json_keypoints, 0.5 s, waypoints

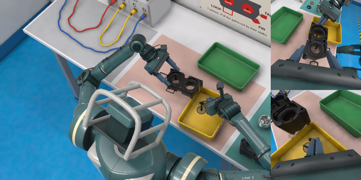R 463 -83 52, 39 61 -69, 84 -55 0, 4. L 453 94 127, 3 -71 -71, -100 -4 0, 73. Base. Camera -365 -492 1594, 39 39 -83, 54 -83 -14
{"right": {"points": [415.6, -156.2, 134.5, 452.8, -76.8, 51.7, 473.0, -89.9, 51.7]}, "left": {"points": [449.6, 178.8, 211.4, 406.4, 92.1, 126.5, 499.7, 95.6, 126.8]}, "base": [0.0, 0.0, 0.000]}

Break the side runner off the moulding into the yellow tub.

{"right": {"points": [414.8, -157.8, 138.1, 445.9, -74.1, 55.6, 478.7, -95.3, 55.7]}, "left": {"points": [449.5, 179.1, 211.1, 412.0, 92.0, 126.5, 495.6, 96.0, 126.6]}, "base": [0.0, 0.3, 0.000]}
